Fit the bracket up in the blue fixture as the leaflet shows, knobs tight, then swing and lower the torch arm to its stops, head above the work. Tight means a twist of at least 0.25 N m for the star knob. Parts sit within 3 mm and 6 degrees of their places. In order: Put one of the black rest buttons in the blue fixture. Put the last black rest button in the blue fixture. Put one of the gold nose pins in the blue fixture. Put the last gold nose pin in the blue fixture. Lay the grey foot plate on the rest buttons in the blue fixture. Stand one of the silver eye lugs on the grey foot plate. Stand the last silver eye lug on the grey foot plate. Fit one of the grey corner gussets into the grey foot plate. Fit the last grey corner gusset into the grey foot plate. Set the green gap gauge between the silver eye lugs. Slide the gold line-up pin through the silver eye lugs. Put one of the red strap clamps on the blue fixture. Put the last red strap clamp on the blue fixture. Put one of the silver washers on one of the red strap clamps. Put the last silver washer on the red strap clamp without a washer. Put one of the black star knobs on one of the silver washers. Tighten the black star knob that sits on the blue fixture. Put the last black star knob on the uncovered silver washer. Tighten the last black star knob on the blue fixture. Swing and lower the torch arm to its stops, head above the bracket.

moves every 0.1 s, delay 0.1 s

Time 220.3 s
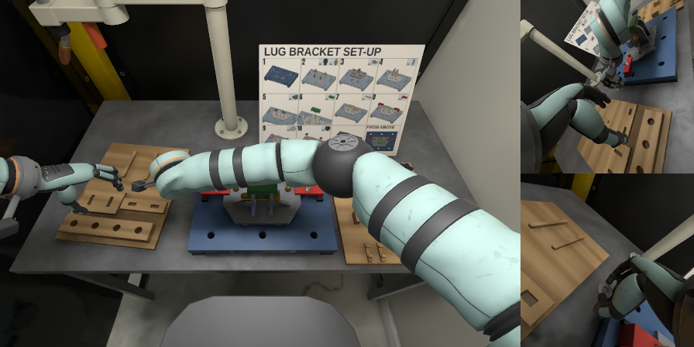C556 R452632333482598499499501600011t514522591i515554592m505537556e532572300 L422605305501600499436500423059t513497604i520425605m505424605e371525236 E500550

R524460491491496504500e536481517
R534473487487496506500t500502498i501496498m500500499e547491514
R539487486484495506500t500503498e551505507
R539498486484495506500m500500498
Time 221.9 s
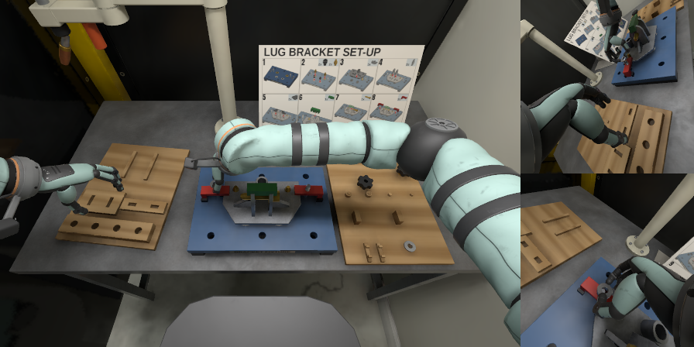C556 R474623324470591472486525596011t514522590i515554592m505537557e565570306 L422606305501600499436500423059t513497604i520425605m505424605e371525236 E500550

R501499498510500504500
R501501499506500503500
R501502499
R501506499501500500500
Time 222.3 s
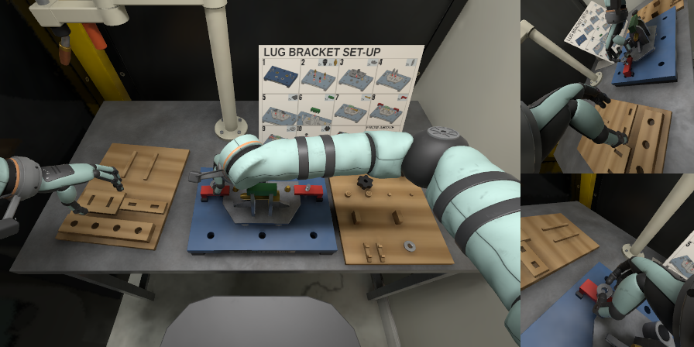C556 R474623324465592483485513598011t514522590i515554592m505537557e567573305 L422606305501600499436500423059t513497604i520425605m505424605e371525236 E500550

R501508499
R501508499
R501507499
R501505499
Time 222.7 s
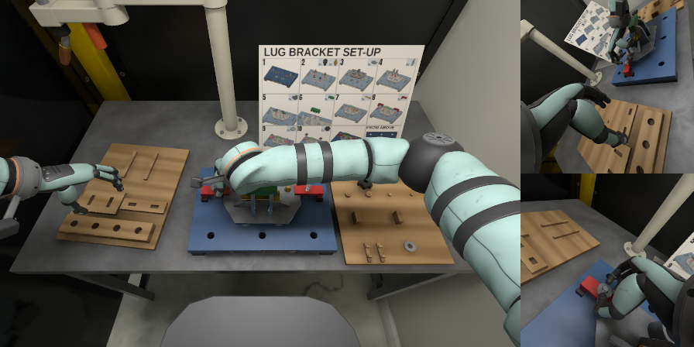C556 R474627324466592483485512598011t514522590i515554592m505537557e567576304 L422606305501600499436500423059t513497604i520425605m505424605e371525236 E500550

R501503499
hold
hold
Ri500498499
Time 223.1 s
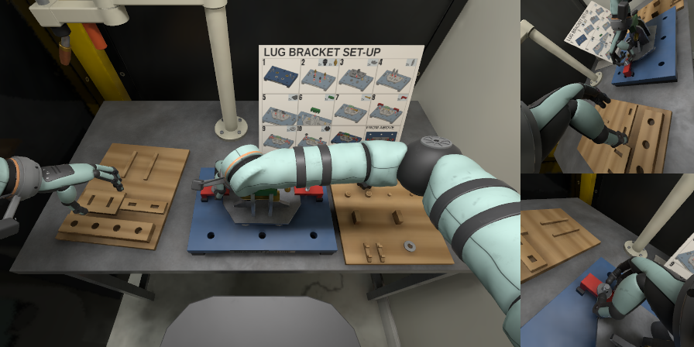C556 R474628324466592483485512598011t514521590i515554592m505537557e567577304 L422606305501600499436500423059t513497604i520425605m505424605e371525236 E500550

Rt500501500i500499500
Rt500499500i500501500
Rt500498500i500502500
Rt500497500i500503500
